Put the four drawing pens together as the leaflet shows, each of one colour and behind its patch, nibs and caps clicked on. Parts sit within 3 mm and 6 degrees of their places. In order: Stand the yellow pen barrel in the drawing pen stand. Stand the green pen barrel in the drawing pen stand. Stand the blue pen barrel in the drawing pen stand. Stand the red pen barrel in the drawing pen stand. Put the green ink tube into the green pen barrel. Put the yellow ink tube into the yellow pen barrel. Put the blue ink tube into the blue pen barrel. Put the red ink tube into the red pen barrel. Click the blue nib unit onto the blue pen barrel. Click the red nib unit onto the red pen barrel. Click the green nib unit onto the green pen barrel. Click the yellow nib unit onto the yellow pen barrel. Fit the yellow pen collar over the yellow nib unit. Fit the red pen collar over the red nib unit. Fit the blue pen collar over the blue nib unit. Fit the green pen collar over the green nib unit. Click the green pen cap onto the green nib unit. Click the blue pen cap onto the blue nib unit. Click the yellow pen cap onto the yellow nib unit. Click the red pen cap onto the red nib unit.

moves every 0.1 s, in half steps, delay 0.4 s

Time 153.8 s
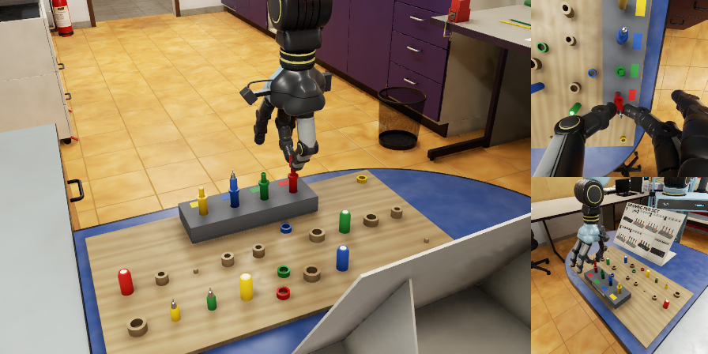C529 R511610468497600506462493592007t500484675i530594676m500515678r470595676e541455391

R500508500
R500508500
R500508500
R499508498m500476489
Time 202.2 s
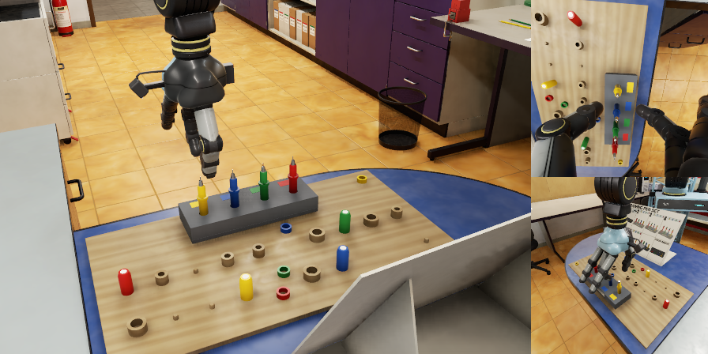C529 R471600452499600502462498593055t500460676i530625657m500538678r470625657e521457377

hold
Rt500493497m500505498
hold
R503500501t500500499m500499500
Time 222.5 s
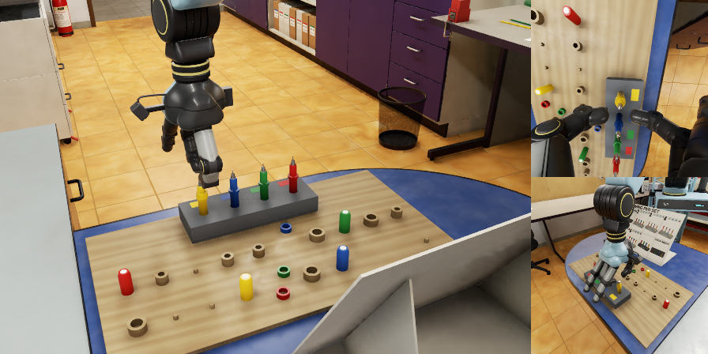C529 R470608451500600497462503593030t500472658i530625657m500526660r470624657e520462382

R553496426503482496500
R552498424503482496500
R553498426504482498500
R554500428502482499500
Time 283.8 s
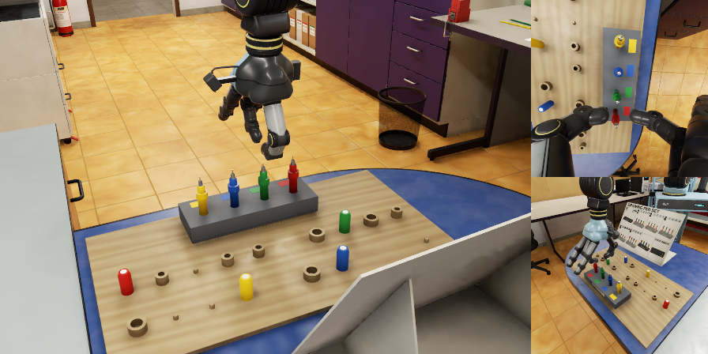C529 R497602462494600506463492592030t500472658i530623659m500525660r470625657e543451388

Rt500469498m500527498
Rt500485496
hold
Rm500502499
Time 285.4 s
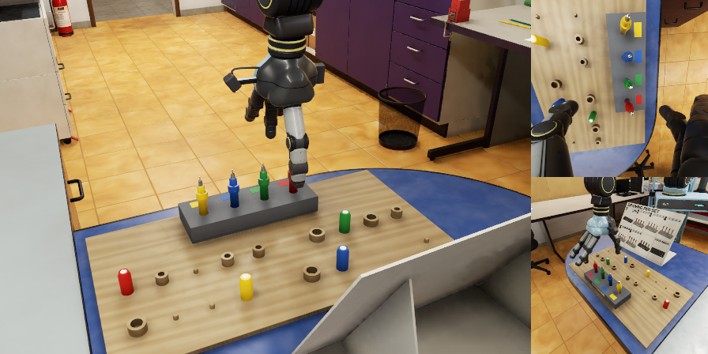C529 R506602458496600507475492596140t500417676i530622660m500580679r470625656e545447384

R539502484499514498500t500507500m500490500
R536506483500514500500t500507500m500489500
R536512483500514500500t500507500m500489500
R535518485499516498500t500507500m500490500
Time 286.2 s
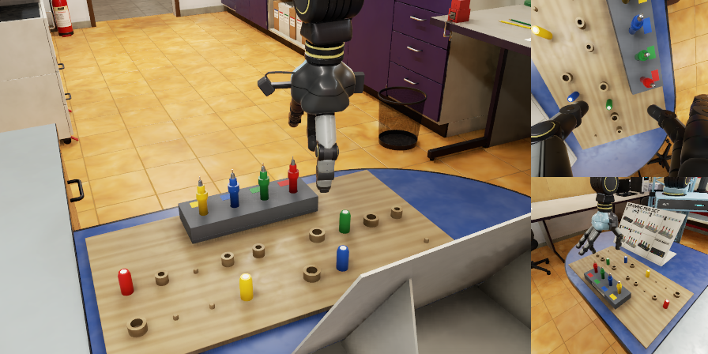C529 R522603451498600507496493600099t500435676i530621660m500557678r470625656e549442381

R526530490499514498500t500509500m500492500
R521532488499514498500t500510500m500490500
R514534491500514500500t500511500m500489500
R506536495500514500500t500512500m500489500
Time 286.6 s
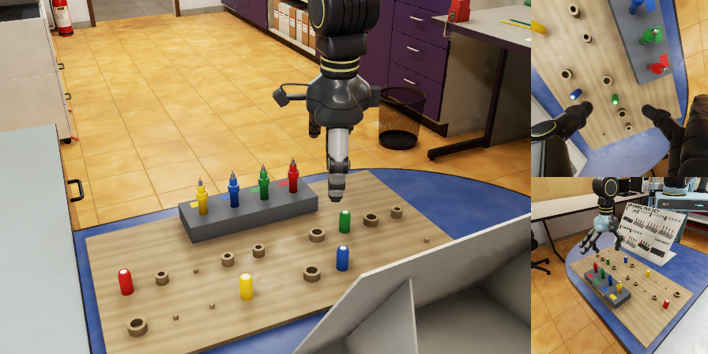C529 R528608448499600505507495600082t500444676i530621660m500548678r470625656e549443382

R504532498500512500500t500512500m500490500
R501524502500510500500t500512500m500495500
R501514502t500501500
Rt500504499i500501499m500492498r500496504
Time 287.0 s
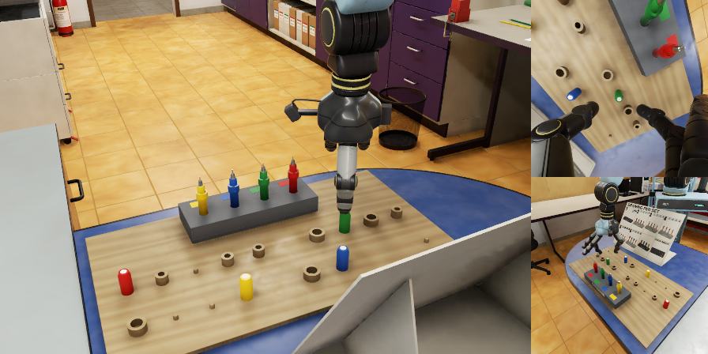C529 R532614446501600505516495599064t500453676i530621660m500540678r470625656e547446385

Rt500503500i500504496m500498500r500500501
Rt500502500i500504496m500499500
Rt500505499i500502498m500496499r500498501
Rt500502500i500504496m500501500r500501499
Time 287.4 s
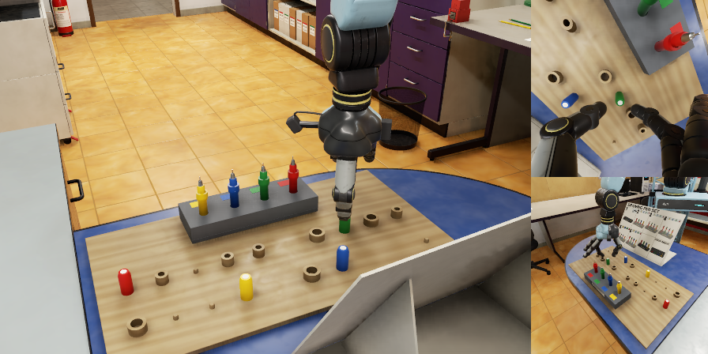C529 R533620446501600505524495597040t500466676i530621660m500529678r470625656e545450388

Rm500498500r500502498
Ri500503497m500503501r500505496
Rr500504496
Ri500503497r500503497
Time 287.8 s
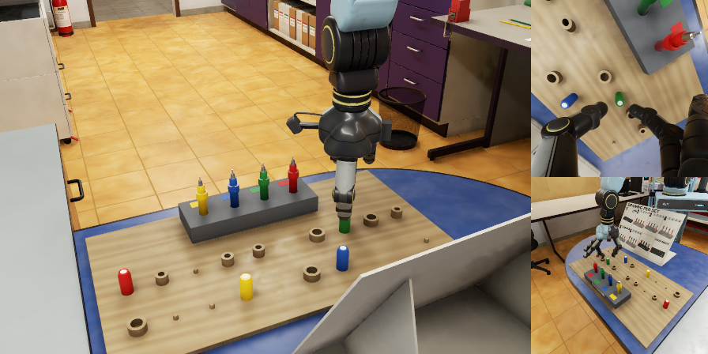C529 R533620446501600505524495597035t500468676i530620661m500526678r470624658e545450388

Rt500501500i500507494r500501499
R500506500
R499514503m500499500
R499524503t500501500i500503497m500497500r500499501
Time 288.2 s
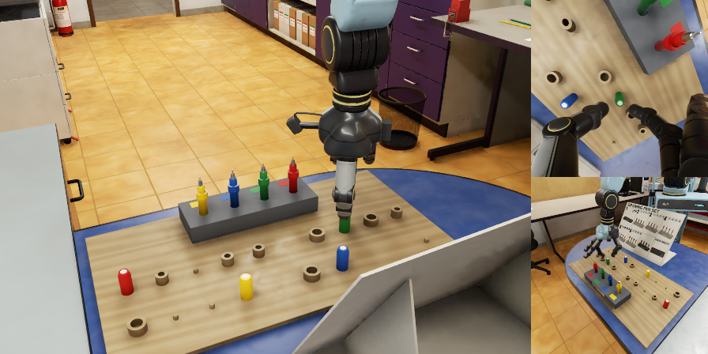C529 R533620446501600505524495597033t500470676i530618663m500526678r470624658e545450388

R499528503t500504499i500499501m500492498r500495504
R500532500t500500501i500501499m500499500r500500499
R500530500t500501500i500503497m500502500r500501499
R500526500i500503497m500504501
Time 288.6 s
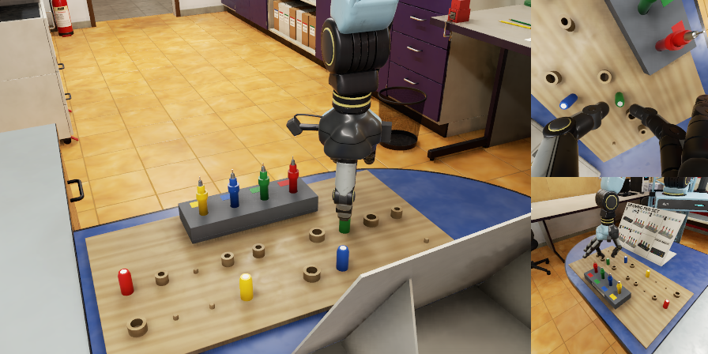C529 R533621446501600505524495597033t500470676i530623659m500527678r470625657e545451389

R500518500i500503497
R500508500
R500502500i500504496
Ri500503497m500499500
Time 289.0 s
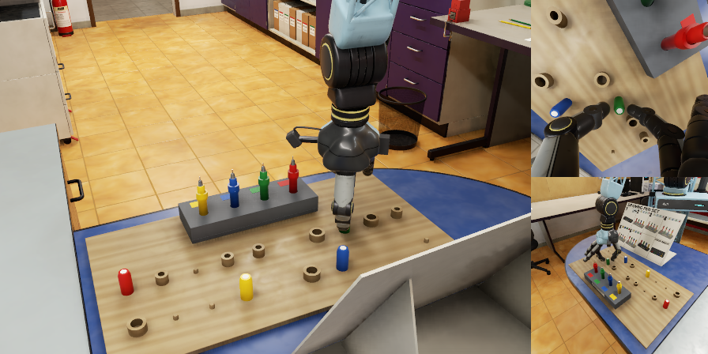C529 R533627447501600505524495597028t500472676i530622659m500523677r470622658e544455392

Rt500504500m500496500
Rm500495500
Rt500504500m500495500
Rt500504500m500495500
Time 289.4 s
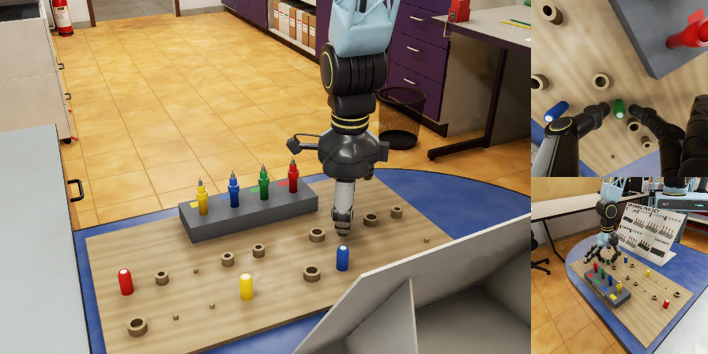C529 R533630447501600505524495597030t500472676i530622660m500526678r470624657e543457394

Rt500504500m500495500
Rt500504500m500495500
Rt500501500m500499500
Rt500505498i500502498m500492496r500498502
Rt500511496i500499501m500482492r500493506
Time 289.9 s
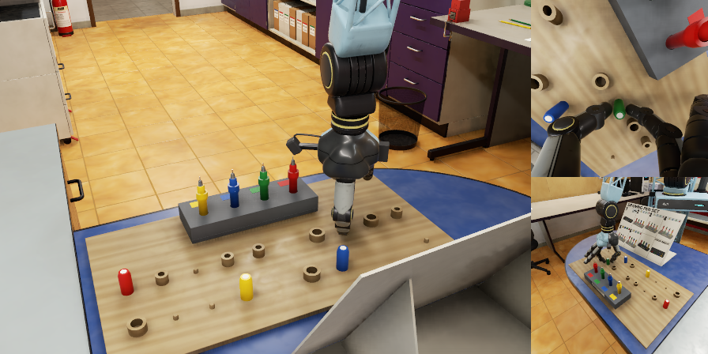C529 R533630447501600505524495597020t500476675i530621660m500520678r470624657e543457394

Rt500516493i500495504m500475488r500493506
Ri500493506m500476489r500492506
Rt500516494i500492506r500492506
Ri500493505r500492506
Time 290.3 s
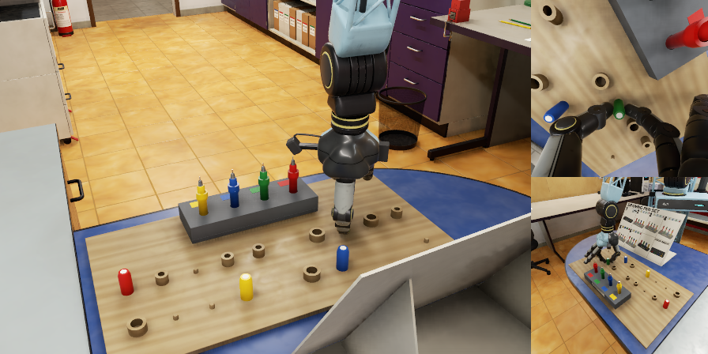C529 R533630447501600505524495597016t500478676i530621660m500517678r470624657e543457394

Ri500495503r500492505
Rr500492505
R500498500r500492505
R500494500i500504498r500492505
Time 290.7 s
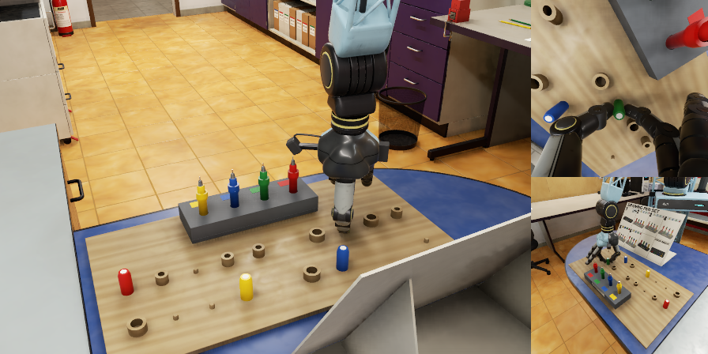C529 R533630447501600505524495597013t500480675i530613666m500516677r470615665e543457394

R500488500
R499482498
R500478500
R500474500
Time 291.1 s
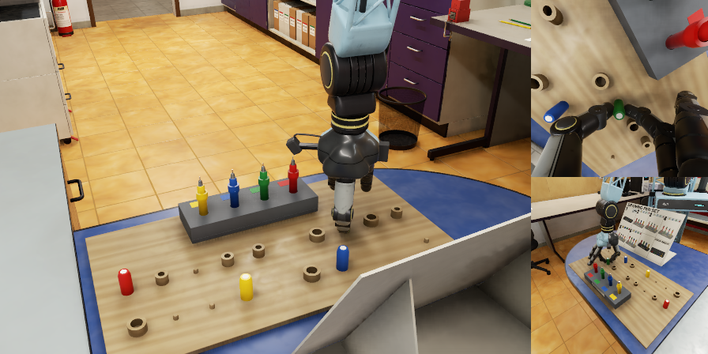C529 R533630447501600505524495597013t500480675i530603673m500516677r470604672e543457394

R500466500i500499501
R499456498
R499444498499500498500i500499500
R500436500499498498500
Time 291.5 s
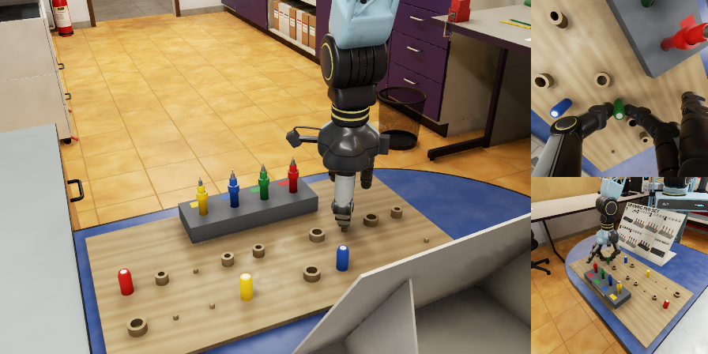C529 R533626447501600505524495597013t500480675i530608670m500516677r470599675e544454392

R498426501500492500500
R500418500500482500500
R494418505500474500500
R479424512499470498500
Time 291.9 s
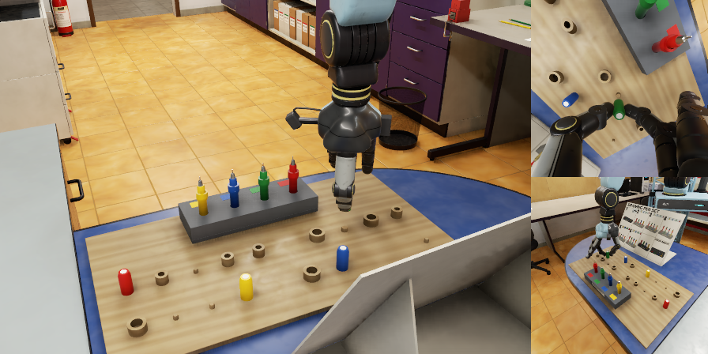C529 R533618446501600505524495597013t500480675i530605672m500516677r470599675e545449387

R457444521499470498500
R438472528497472499500
R425494534498472501500
R421502538500472500500
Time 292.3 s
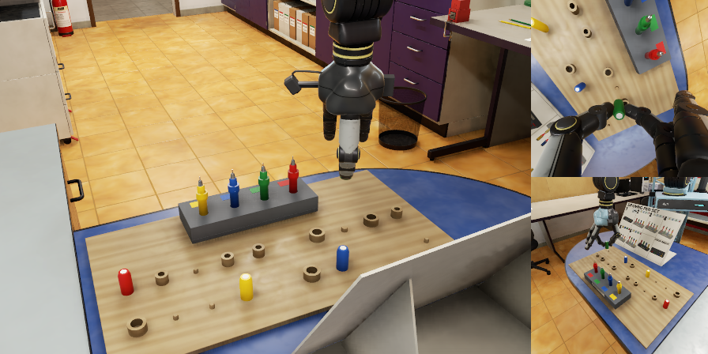C529 R532600447500600506510494599013t500480675i530601675m500516677r470599675e550439377

R420500536500472500500
R419498534500472500500e482528527
R424498532501474502500
R436498528501478502500
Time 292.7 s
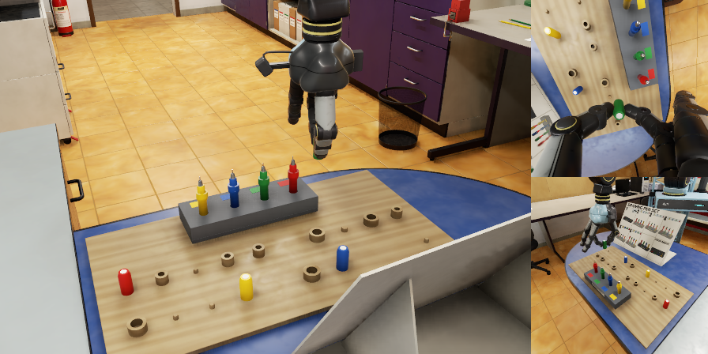C529 R519595453500600505490495599013t500480675i530601675m500516677r470599675e549439377

R448502521501482502500
R462512514501486502500
R479518508501490502500
R493520503
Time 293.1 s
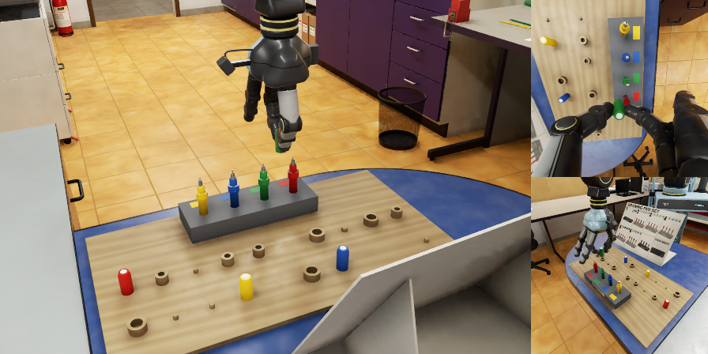C529 R503595460499600504471495596013t500480675i530601675m500516677r470599675e544445382

R498514501
hold
R501500497
hold
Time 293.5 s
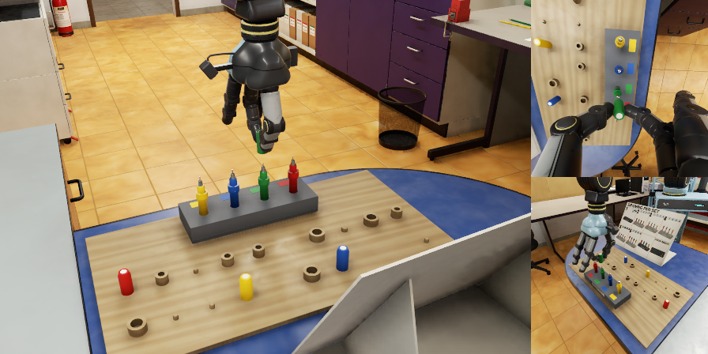C529 R497597462498600504462495592013t500480675i530601675m500516677r470599675e542450385

R500500500
hold
hold
hold
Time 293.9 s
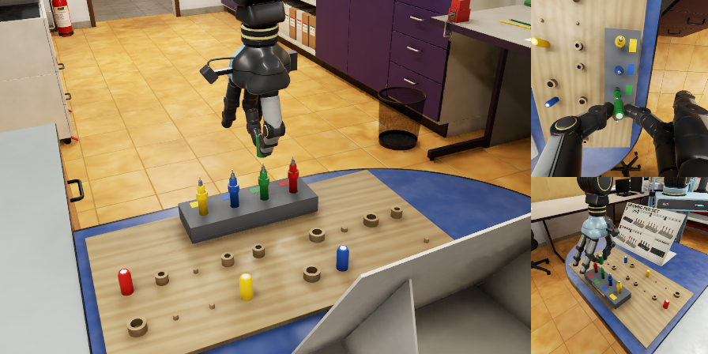C529 R497598462498600504462495592013t500480675i530601675m500516677r470599675e541450386

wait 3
R502504499501500497500
R501510497
R501514497499500498500
R502512499499500498500
R502512499
R499512498
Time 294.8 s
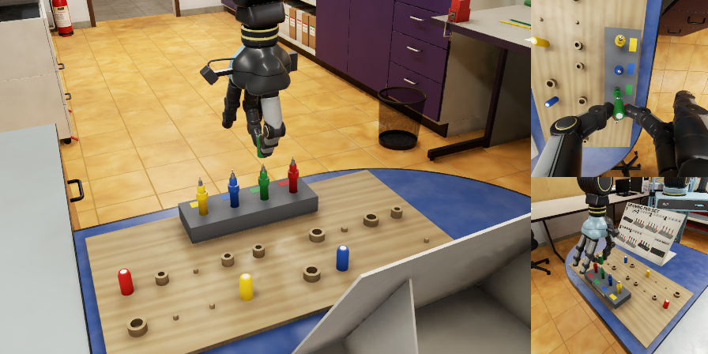C529 R497599462499600505462495592013t500480675i530601675m500516677r470599675e541451386

R499512498
R500510500
R500510500
R503510501
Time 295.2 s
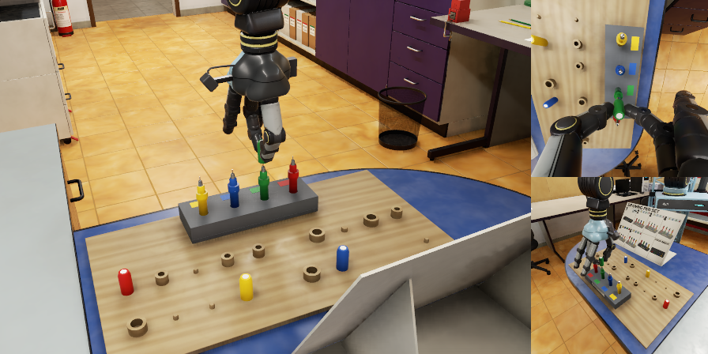C529 R497601462499600504462496593013t500480675i530601675m500516677r470599675e540452387

R503508501
R502506499
R499506498
R500506500
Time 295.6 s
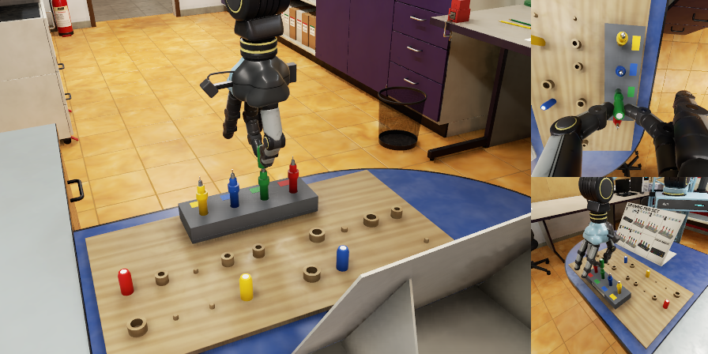C529 R497604462500600504462496592013t500480675i530601675m500516677r470599675e539453388

R500506500
R500506500
R498506501
R498508501
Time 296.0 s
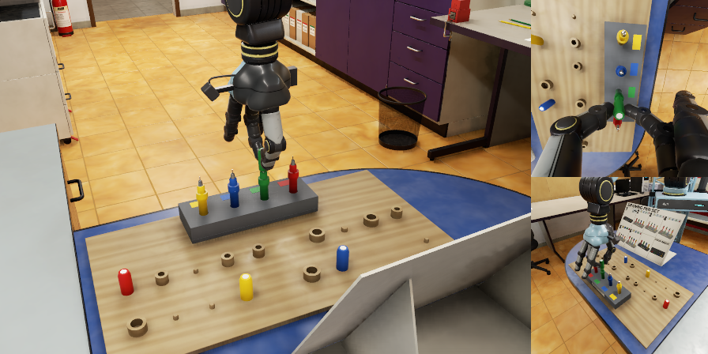C529 R497605462500600504462496592013t500480675i530601675m500516677r470599675e539454388

R500506500
R502506499
R500504500t500516493i500507496m500477490
R499506498
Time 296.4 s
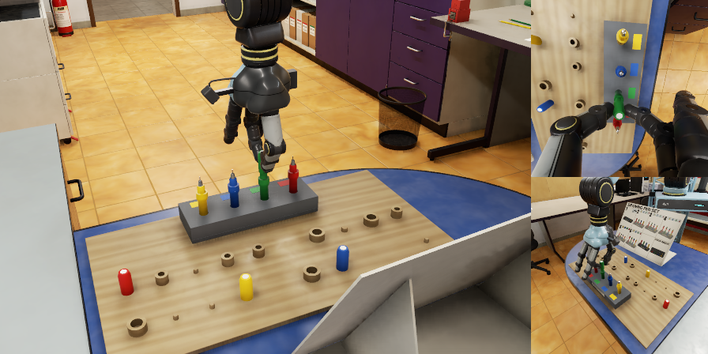C529 R497607462500600504462496593013t500480675i530601675m500516677r470599675e538455389

R499506498
R500504500
R501504502
R501504502
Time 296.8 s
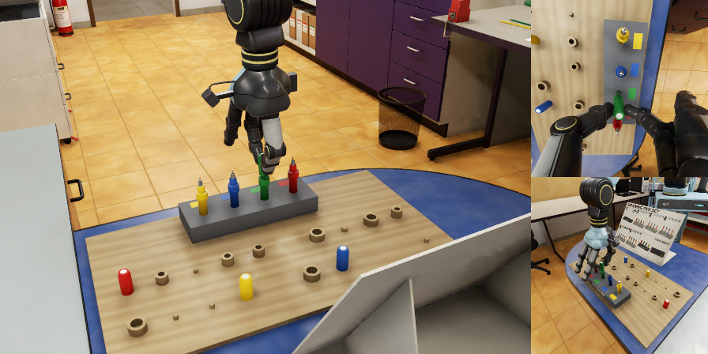C529 R497608462500600504462496593013t500480675i530603673m500516677r470599675e538456389

R500504500
R500504500
hold
R502504499
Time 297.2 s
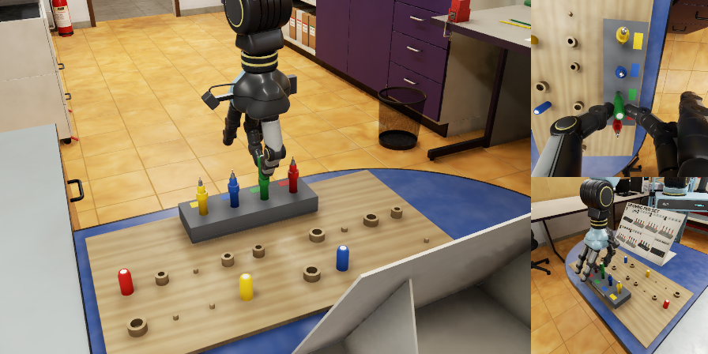C529 R497609462500600504462496593013t500480675i530607671m500516677r470599675e537456390

hold
R501504497
hold
hold
R500504500
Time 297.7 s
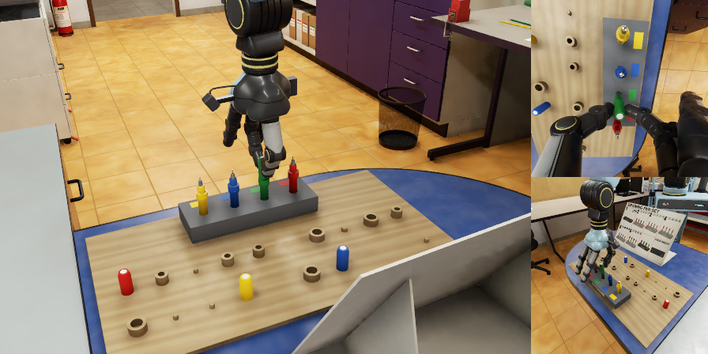C529 R497610462499600505462496592013t500480675i530607671m500516677r470599675e537457390

hold
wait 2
R502506499
R500508500
hold
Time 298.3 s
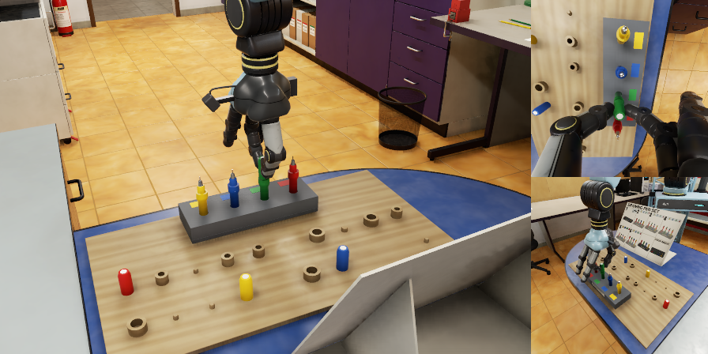C529 R497610462499600505462496592013t500481675i530607671m500516677r470599675e537457390

R499510498
hold
R502510499
R500510500
R502512499
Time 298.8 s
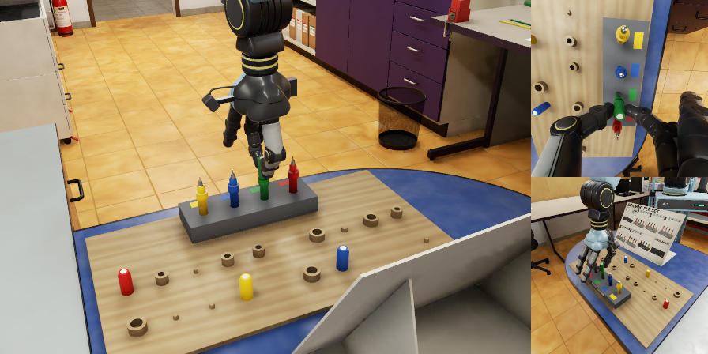C529 R497610462499600505462495592013t500481674i530607671m500517677r470599675e537457390

hold
R501514497
R499516498
hold
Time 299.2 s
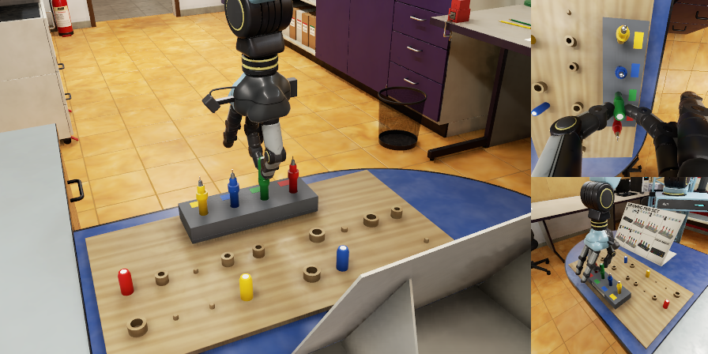C529 R497610462499600505462495592013t500481674i530607671m500517677r470599675e537457390

hold
R502516499
hold
Rt500514495
hold
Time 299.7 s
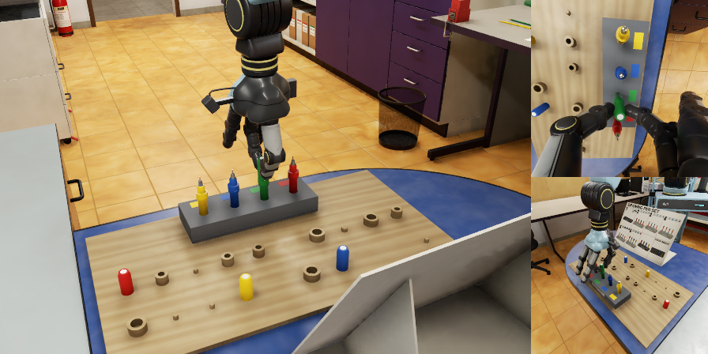C529 R497611462499600505462495592012t500481674i530607671m500517677r470599675e537457390

R501510497
R501504497
R502500499
R502498499
R500496500
R500494500
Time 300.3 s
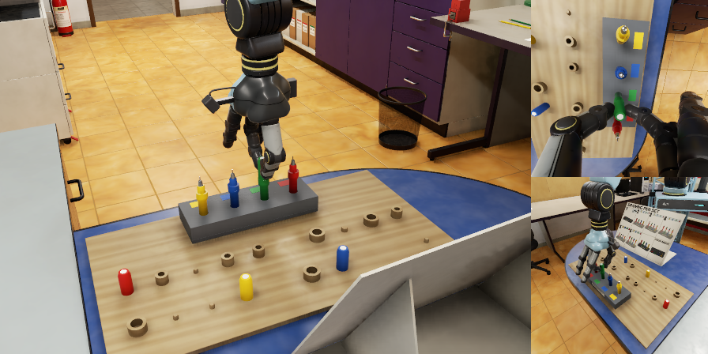C529 R497610462499600505462495592013t500481674i530607671m500517677r470599675e537457390

hold
hold
hold
hold
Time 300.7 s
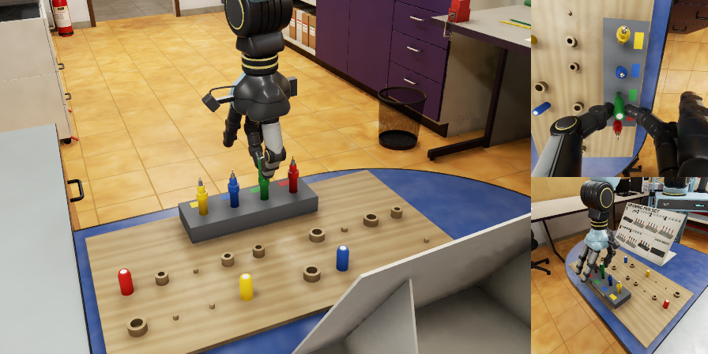C529 R497610462499600505462496592013t500480675i530607671m500517677r470599675e537457390

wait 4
R499502498
R499504498
R500506500
hold
hold
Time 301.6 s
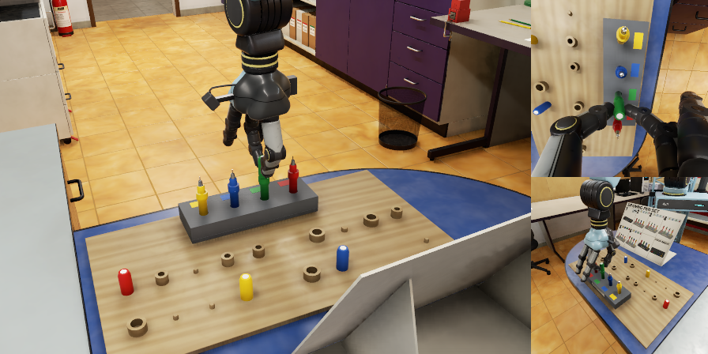C529 R497609462500600505462496592013t500480675i530607671m500517677r470599675e537456390

hold
Rt500511496m500482493
Rt500504499i500501500m500494498
Rt500499500m500500501
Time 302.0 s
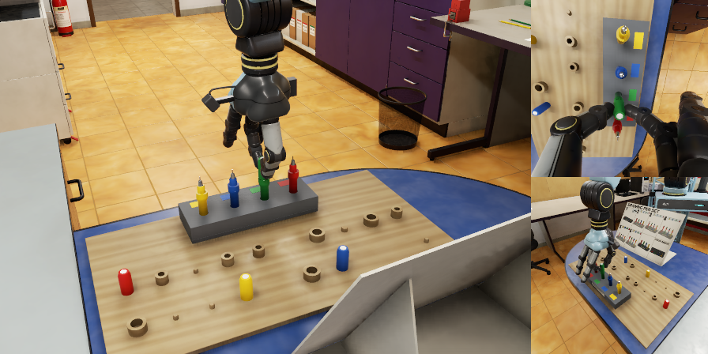C529 R497610462500600505462496592013t500480675i530607671m500517677r470599675e537457390

Rm500501500
Rt500499500i500500501
Ri500499501m500500499
R500502500t500497500i500499501m500502500
Rt500492500i500506496m500508500r500508495
Rt500491500m500510500r500515491
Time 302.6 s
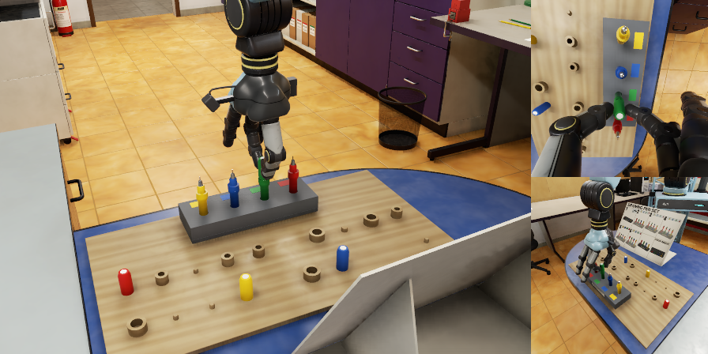C529 R497610462500600505462496592017t500479675i530607671m500519678r470599675e537457390

Rt500494500i500513490m500506500r500515490
Ri500508494r500513491
Rr500510492
Rt500500501i500505496r500511491
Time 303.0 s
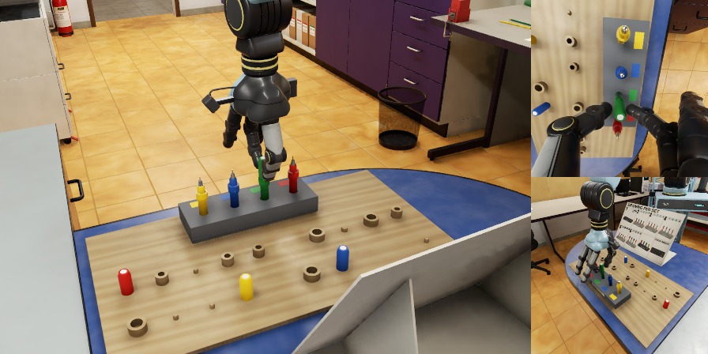C529 R497610462500600504462496592026t500474675i530609670m500523678r470603673e537457390

Ri500505495
Ri500505495
Ri500505496
Ri500503497
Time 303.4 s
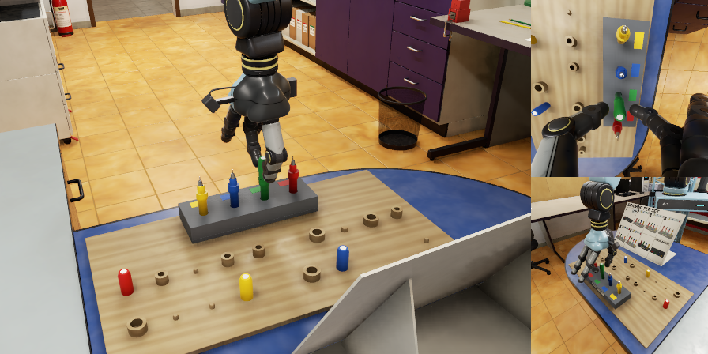C529 R497610462500600504462496592034t500470675i530618663m500527678r470619662e537457390

Ri500503497
R500496500i500505496
R502490499i500503497
R502482499
R500476500i500505496
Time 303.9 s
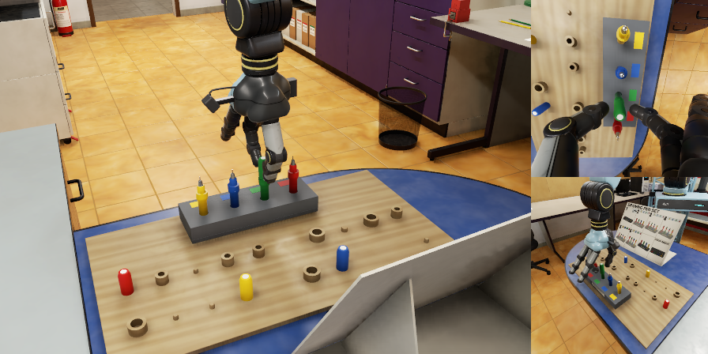C529 R497610462500600504462496592034t500470676i530619662m500527678r470624657e537457390

R498468501i500507493
R498460501500498500500
R504452494500494500500i500505496
R516448481500486500500i500503497
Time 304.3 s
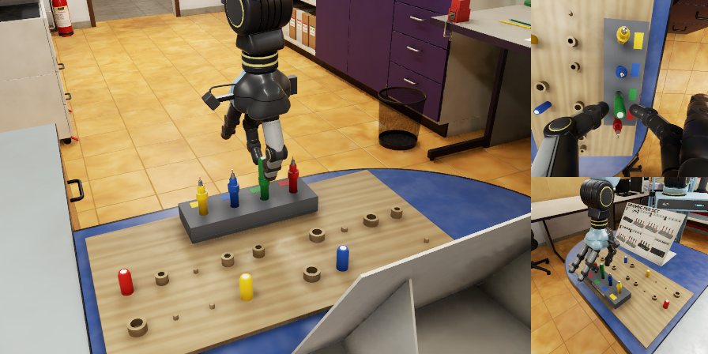C529 R497609462500600505462496592034t500470676i530617663m500527678r470625657e538456390

R528462462500478500500
R544484444498474501500i500505496
R553502430498474501500i500505496
R558506426500474500500
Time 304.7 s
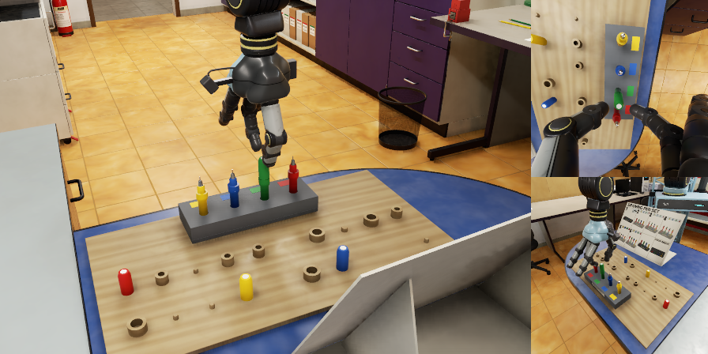C529 R497601462499600505461495592034t500470676i530620661m500527678r470625657e540451386

R555504425500474500500i500503497
R555504425497474499500
R556504427497474499500
R555506425498474501500
